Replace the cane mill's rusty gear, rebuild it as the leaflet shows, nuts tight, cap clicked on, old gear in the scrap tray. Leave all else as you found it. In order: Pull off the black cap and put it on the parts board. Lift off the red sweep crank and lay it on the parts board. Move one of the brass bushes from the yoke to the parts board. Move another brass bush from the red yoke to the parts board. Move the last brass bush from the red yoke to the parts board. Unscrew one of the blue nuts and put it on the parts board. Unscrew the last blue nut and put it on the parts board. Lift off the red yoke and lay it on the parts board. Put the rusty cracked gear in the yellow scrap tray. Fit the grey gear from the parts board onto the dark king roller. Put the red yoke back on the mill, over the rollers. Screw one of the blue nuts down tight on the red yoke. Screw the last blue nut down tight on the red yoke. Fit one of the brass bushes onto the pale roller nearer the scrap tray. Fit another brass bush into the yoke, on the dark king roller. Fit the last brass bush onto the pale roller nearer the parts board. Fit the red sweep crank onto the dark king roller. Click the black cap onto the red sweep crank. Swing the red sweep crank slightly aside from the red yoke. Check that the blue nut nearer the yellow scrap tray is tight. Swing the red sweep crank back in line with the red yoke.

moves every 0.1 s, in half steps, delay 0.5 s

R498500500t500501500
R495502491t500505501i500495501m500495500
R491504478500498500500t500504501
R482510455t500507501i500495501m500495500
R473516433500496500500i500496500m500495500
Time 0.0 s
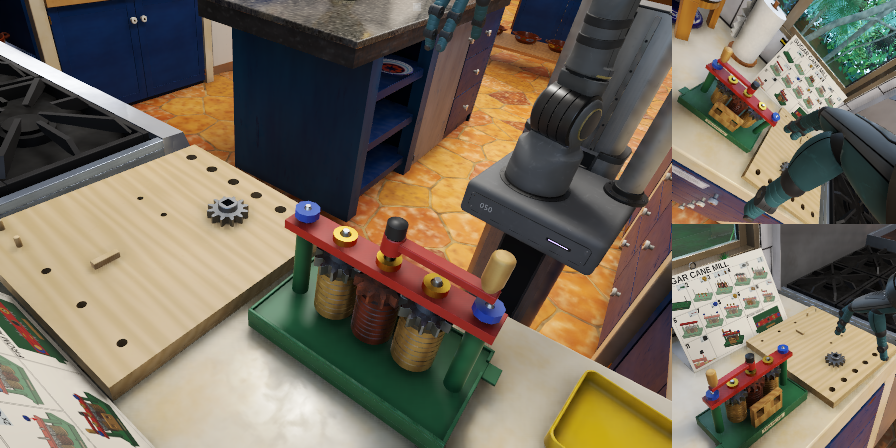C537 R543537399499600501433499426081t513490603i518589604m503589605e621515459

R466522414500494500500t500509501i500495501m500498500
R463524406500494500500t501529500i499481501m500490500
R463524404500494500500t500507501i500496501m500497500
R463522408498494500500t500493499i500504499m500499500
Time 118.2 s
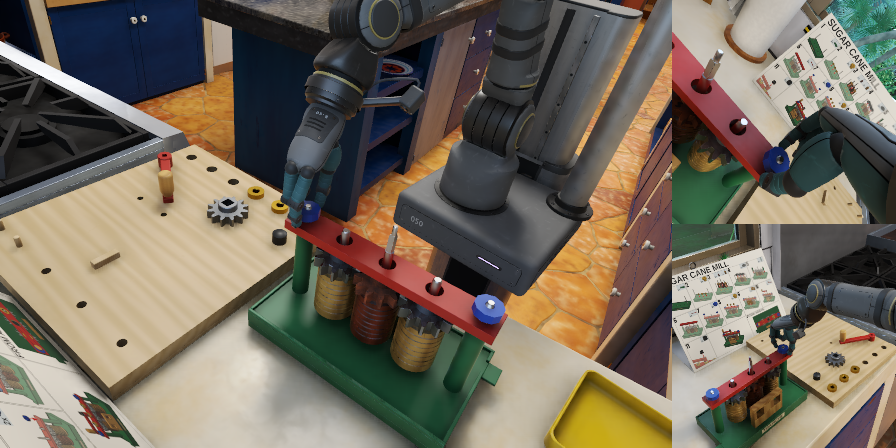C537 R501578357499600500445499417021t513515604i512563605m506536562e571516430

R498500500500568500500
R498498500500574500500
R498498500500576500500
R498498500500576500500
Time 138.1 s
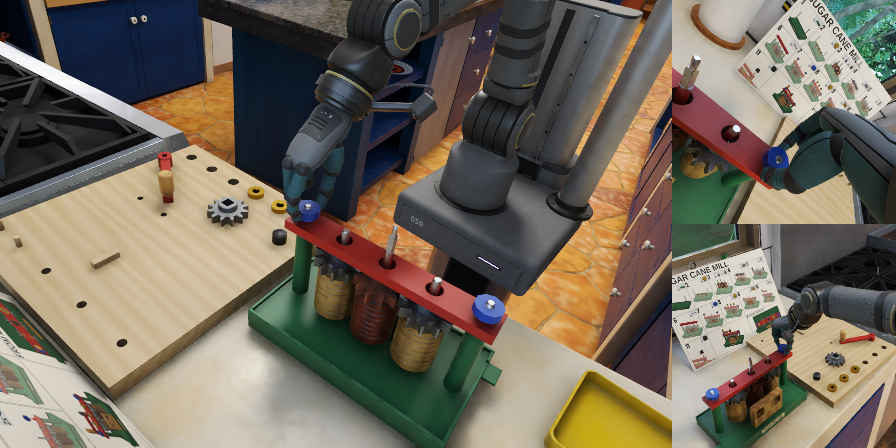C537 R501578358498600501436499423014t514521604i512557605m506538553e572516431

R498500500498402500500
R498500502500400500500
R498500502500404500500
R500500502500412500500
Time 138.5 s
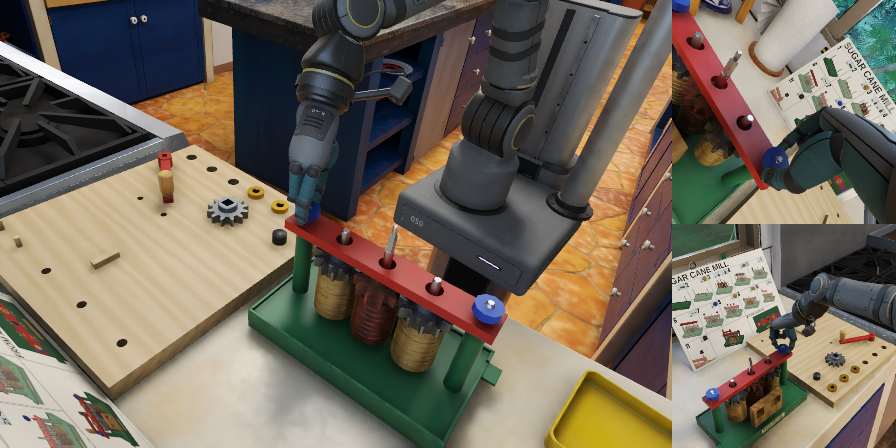C537 R501578358498600500474500403014t514521605i513557605m506538553e568517429

R500500502502420500500
R498500502502424500500
R498500502502438500500
R498500502502462500500
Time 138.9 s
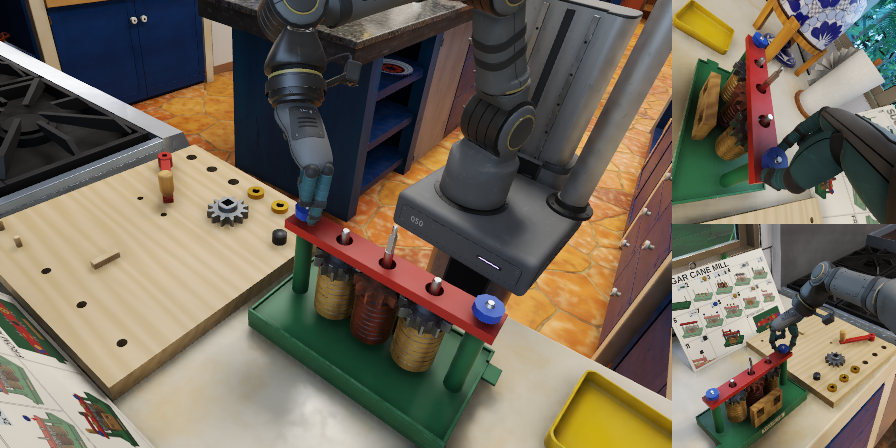C537 R501578358498600498533499405014t514520605i513557605m506538553e557522424

R500500502502484500500
hold
hold
R500500500500500500500
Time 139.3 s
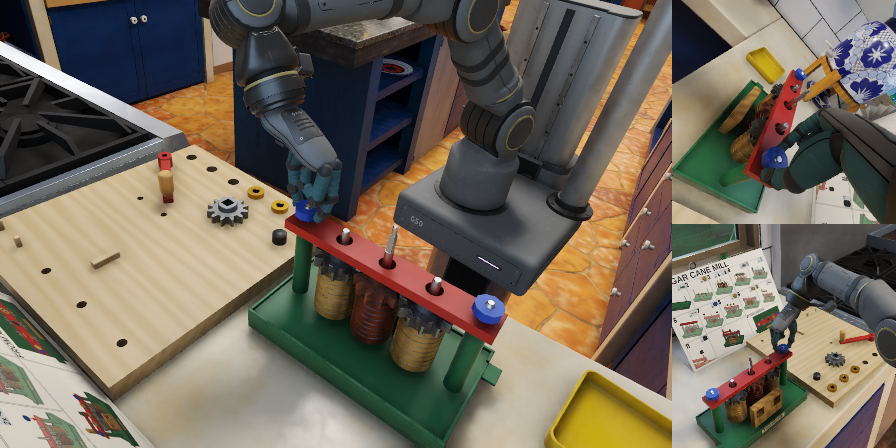C537 R500578358499600497573499432014t514521605i513557606m506538553e545531418

R500498500
hold
Rt498510497
R500496502
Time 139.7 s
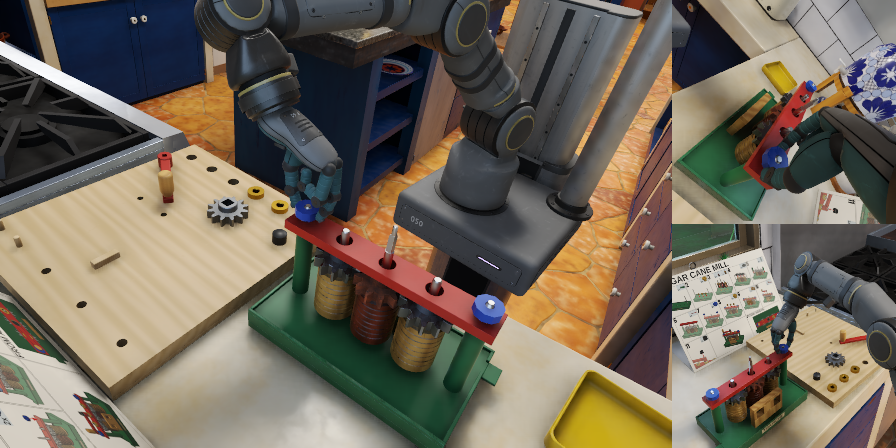C537 R500578358499600497581499441014t514521605i513557606m506538553e542535415

hold
hold
R500500500
hold
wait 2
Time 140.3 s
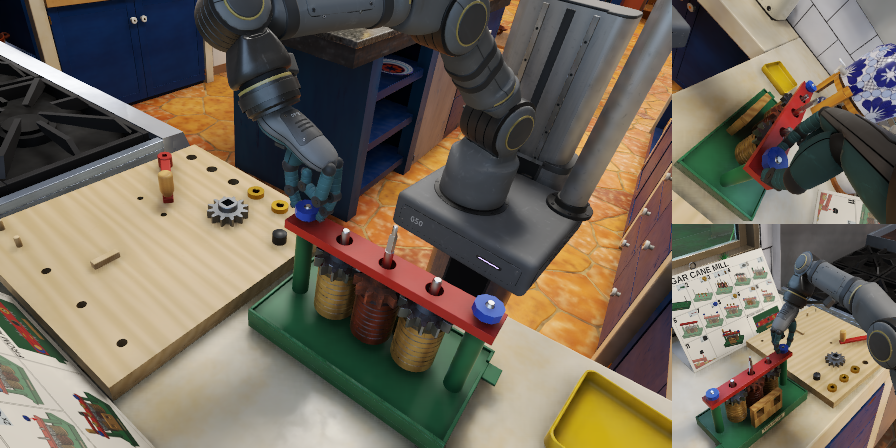C537 R500578358499600497581499441014t513521604i513557606m506538553e542535415

hold
hold
hold
hold
hold
Rt501511498
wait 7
Rt500505499i501494499
Rt500501500i500499500
Rt500499500i500501500
Rt500498500i500502500
Rt500498500i500502500
Rt500497500i500503500
Rt500496500i500505500m500499503
Rt500498500i500504500m500499506
Ri500502500m500499506
Rm500500505
Rm500500504
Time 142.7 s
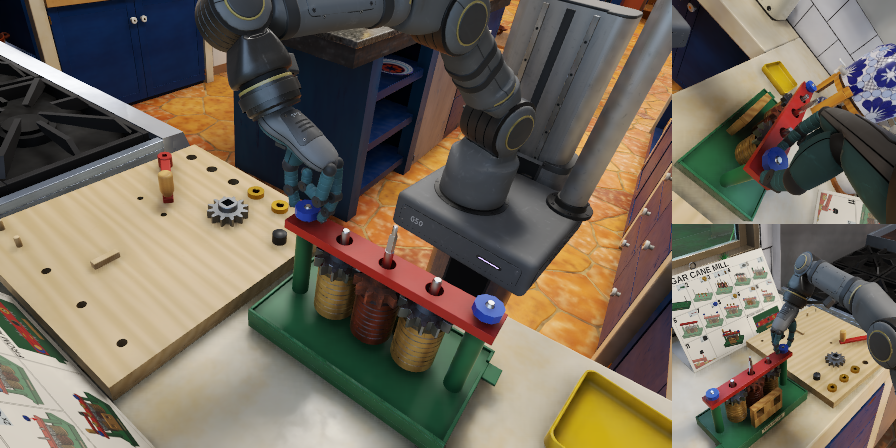C537 R500578358499600497581499441018t513518605i513559606m506538553e542535415

hold
hold
hold
hold
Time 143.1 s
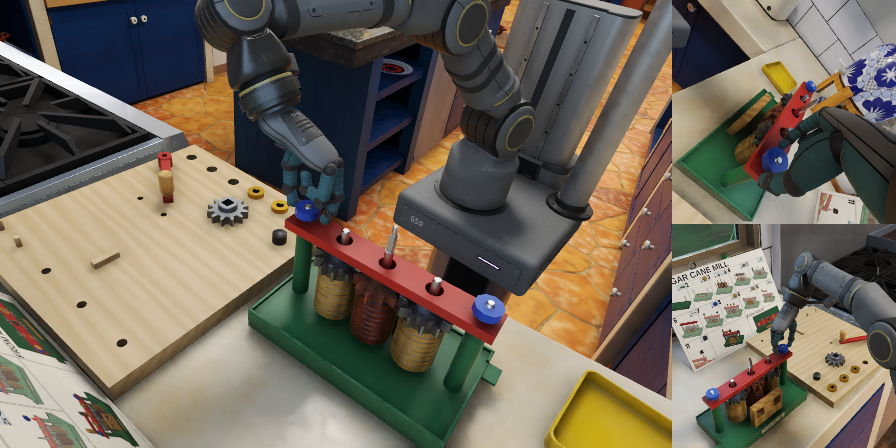C537 R500578358499600497581499441022t513515605i513563606m506536558e542535415

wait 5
R500500500500514500500
R498500500500536500500
R498498500500558500500
R498498502500568500500
R500498502500572500500
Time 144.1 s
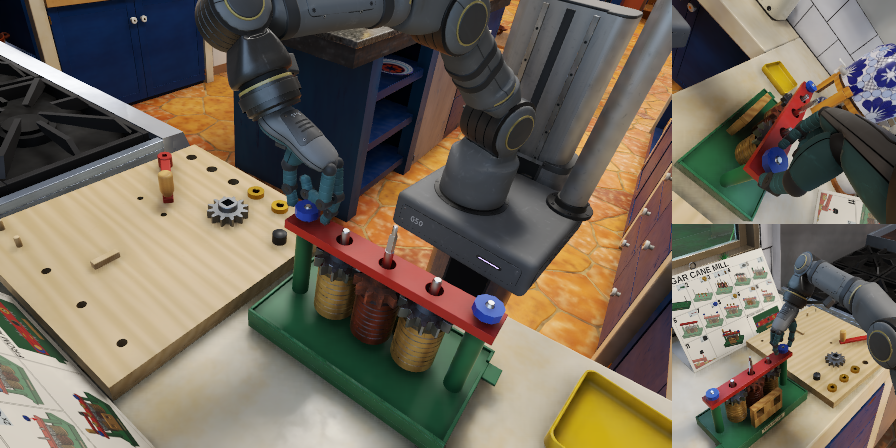C537 R500578358499600497581499441022t513515605i513563606m506536562e542535415

R500498502500574500500
R500498502500576500500
R500498500498576500500
R500500500498576500500
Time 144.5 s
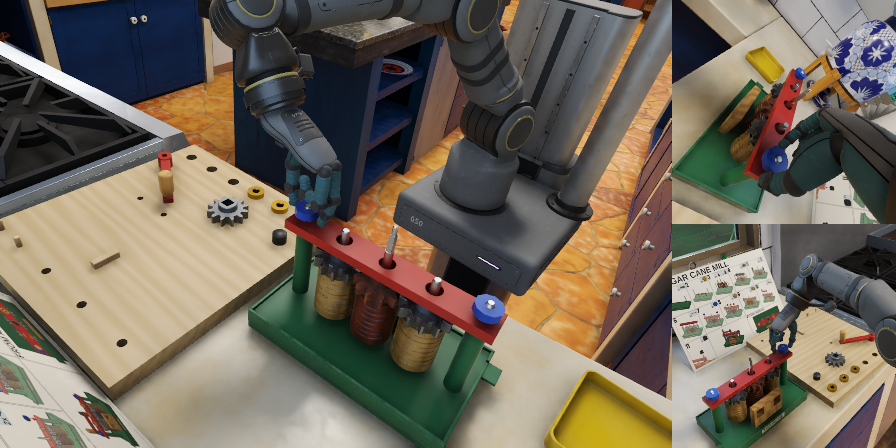C537 R500578358499600498565499424022t513515605i513563606m506536562e545531418

R498500500500576500500
R498498500500576500500
R498498500500574500500
R500498500500572500500
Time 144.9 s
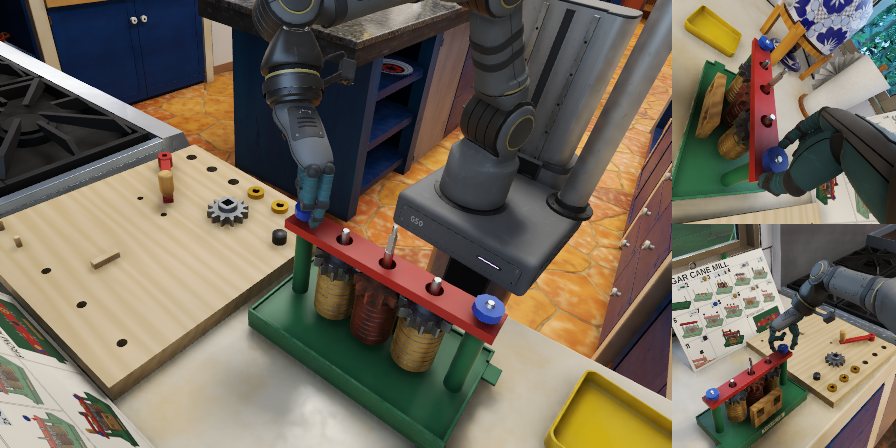C537 R501578358498600499525499403022t513515605i513563606m506536562e555523424

R498500500500568500500
R498500500500566500500
R498498500500562500500
R498498500500562500500
